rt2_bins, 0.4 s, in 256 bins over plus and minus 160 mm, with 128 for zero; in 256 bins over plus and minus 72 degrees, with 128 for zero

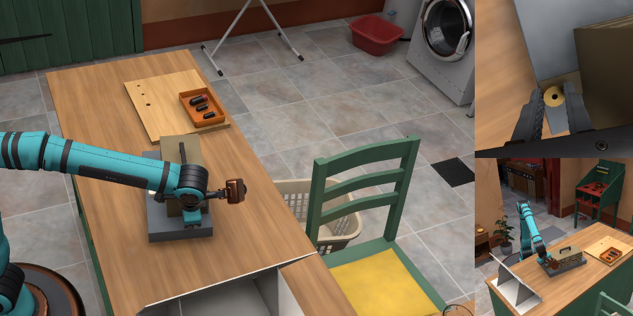R 578 -322 67, 12 22 -97, 42 87 25, 24. Base. Camera -6 -1228 1312, 47 57 -67, 80 -60 5

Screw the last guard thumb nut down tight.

0 128 128 128 128 128 128 169 128 128 128
